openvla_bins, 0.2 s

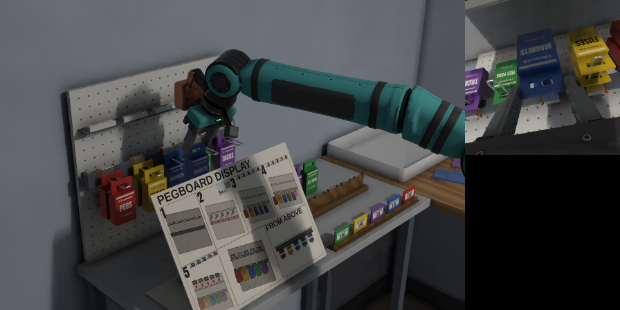R -83 -25 1466, -35 65 67, -72 28 -64, 53. Camera 1672, 0 -92 -40

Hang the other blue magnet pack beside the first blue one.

126 141 136 128 128 128 106
